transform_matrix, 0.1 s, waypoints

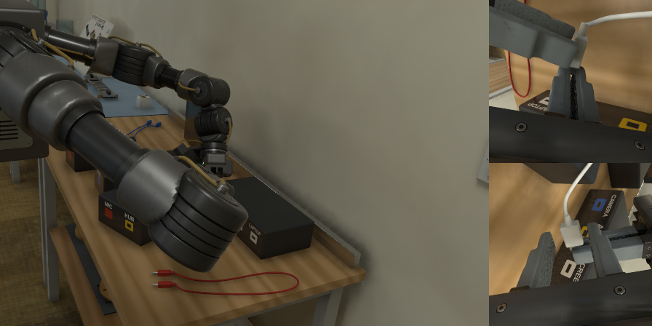R 457 -200 92, 47 65 -60, 25 55 80, 36. L 493 -195 89, -22 -53 -82, 32 75 -58, 3. Base. Camera -67 -1065 635, 55 75 -38, 83 -55 12
right matrix: -0.845 0.252 0.472 0.457 0.527 0.549 0.649 -0.200 -0.096 0.797 -0.597 0.092; gripper: 0.036
left matrix: -0.919 0.323 -0.225 0.493 0.394 0.751 -0.530 -0.195 -0.002 -0.576 -0.818 0.089; gripper: 0.003
base: 0.000 0.000 0.000

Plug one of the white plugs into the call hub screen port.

right matrix: -0.844 0.252 0.474 0.462 0.528 0.550 0.647 -0.191 -0.097 0.796 -0.597 0.085
left matrix: -0.915 0.334 -0.224 0.493 0.402 0.746 -0.530 -0.195 -0.010 -0.576 -0.818 0.089; gripper: 0.000
